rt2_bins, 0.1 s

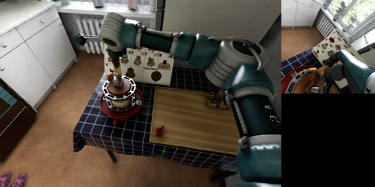R 612 128 234, 3 0 -100, 98 22 2, 5, tips 14 37 124, 23 57 125, 5 56 125, -10 43 56, -22 42 51. Base. Camera 132 1 597, 65 2 -76, 4 -100 0

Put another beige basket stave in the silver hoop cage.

0 128 128 118 128 128 128 255 128 128 128 128 128 128 128 128 128 128 128 128 128 128 128 128 128 128
